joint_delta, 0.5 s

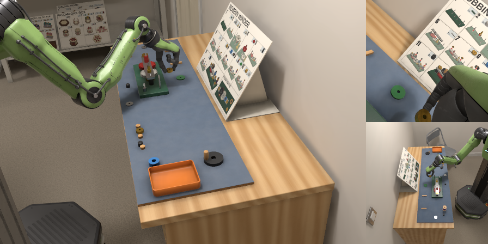R joints 25 14 102 -92 21, 586 -274 91, 1 -1 -100, 92 -39 1, 9, tips 15 29 124, 15 63 125, 7 44 64, -10 42 57. Torso joints 700. Base. Camera -373 -1304 780, 58 60 -55, 68 -73 -6

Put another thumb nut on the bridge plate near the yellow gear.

R452446632430423491t501514496i502487496m500501499r500501499 B500500500
